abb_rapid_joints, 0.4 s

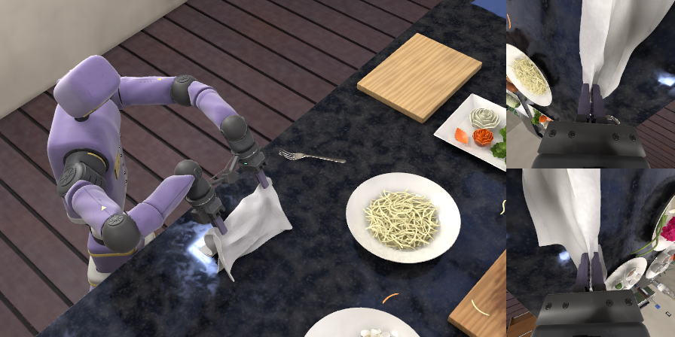R joints 125 59 -116 123 -102 87 10, 364 -226 137, 34 -27 -90, 71 -55 43, 3. L joints 96 1 -83 61 79 -74 -67, 472 -88 137, 34 -27 -90, -71 56 -43, 3. Torso joints 396. Camera 503 -1168 1440, -3 66 -75, 100 -3 -6
T_ROB_R: MoveAbsJ [124.8,58.6,-116.1,123.3,-101.9,86.7,10.4], vmax, fine, tool0;
T_ROB_R: g_MoveTo 3.1;
T_ROB_L: MoveAbsJ [96.4,0.8,-82.8,61.3,79.0,-73.7,-66.9], vmax, fine, tool0;
T_ROB_L: g_MoveTo 2.7;
Set_torso [396.5];

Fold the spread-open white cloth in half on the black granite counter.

T_ROB_R: MoveAbsJ [128.3,58.6,-117.0,119.1,-112.6,88.5,6.0], vmax, fine, tool0;
T_ROB_R: g_MoveTo 2.1;
T_ROB_L: MoveAbsJ [97.8,-5.0,-79.9,50.6,74.6,-62.5,-70.7], vmax, fine, tool0;
T_ROB_L: g_MoveTo 0.0;
